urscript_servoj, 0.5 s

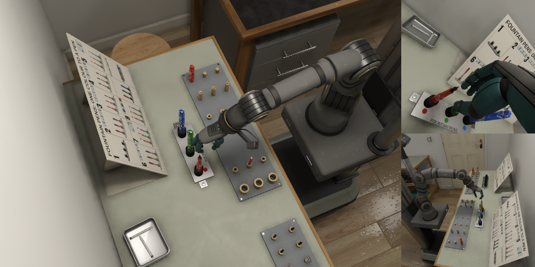R joints -46 8 -41 90 -8 49 24, 537 44 1025, 0 0 -100, 97 -24 0, 22, tips 13 23 104, 19 59 105, 3 58 105. Torso joints 435. Base. Camera 776 476 2148, -19 -39 -90, -92 38 3
servoj([-0.8004, 0.1430, -0.7227, 1.5677, -0.1464, 0.8596, 0.4134])
rq_move(184)
set_thumb([0.013, 0.023, 0.104])
set_index([0.019, 0.059, 0.105])
set_middle([0.003, 0.058, 0.105])
set_torso([0.435])
set_base([0.000, 0.000, 0.0000])

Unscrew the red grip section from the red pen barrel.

servoj([-0.8164, 0.3053, -0.7629, 1.4188, -0.1889, 0.9743, 0.7084])
rq_move(151)
set_thumb([0.013, 0.016, 0.105])
set_index([0.017, 0.062, 0.106])
set_middle([0.003, 0.062, 0.106])
set_base([0.000, 0.000, 0.0001])
